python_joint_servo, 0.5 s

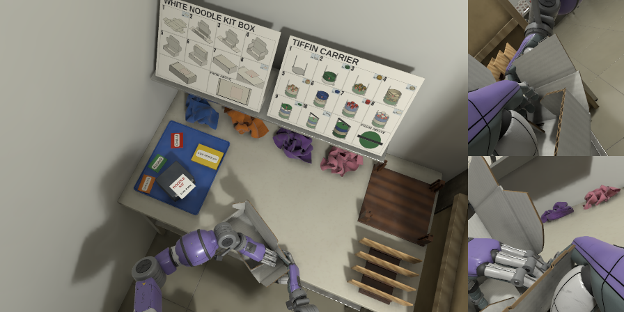R joints 43 30 -40 99 60 -25 38, 502 16 827, 0 86 -51, 99 6 9, 96, tips 21 -12 123, 22 102 125, 4 104 125, -12 103 122. L joints 64 38 -46 93 81 -62 -55, 503 88 816, 13 -10 -99, -11 99 -12, 96, tips 14 23 117, 22 -126 111, 4 -116 120, -12 -116 116. Torso joints 419. Base. Camera 276 47 2332, 33 20 -92, 50 -86 -1
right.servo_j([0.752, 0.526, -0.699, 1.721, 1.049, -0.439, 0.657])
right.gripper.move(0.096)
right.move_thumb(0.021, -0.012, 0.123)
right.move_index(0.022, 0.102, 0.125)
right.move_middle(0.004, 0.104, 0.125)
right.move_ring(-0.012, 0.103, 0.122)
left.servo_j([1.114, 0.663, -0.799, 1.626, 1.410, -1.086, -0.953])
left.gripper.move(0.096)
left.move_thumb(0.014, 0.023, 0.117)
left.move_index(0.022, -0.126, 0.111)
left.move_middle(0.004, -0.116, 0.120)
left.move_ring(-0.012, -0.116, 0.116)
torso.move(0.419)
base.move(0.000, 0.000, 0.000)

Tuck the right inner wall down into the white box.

right.servo_j([0.756, 0.524, -0.701, 1.717, 1.052, -0.438, 0.655])
right.gripper.move(0.084)
right.move_thumb(0.025, -0.005, 0.124)
right.move_index(0.022, 0.096, 0.127)
right.move_ring(-0.019, 0.104, 0.121)
left.servo_j([1.100, 0.653, -0.807, 1.599, 1.416, -1.080, -0.989])
left.move_thumb(0.017, 0.020, 0.117)
left.move_index(0.027, -0.115, 0.118)
left.move_ring(-0.013, -0.115, 0.117)
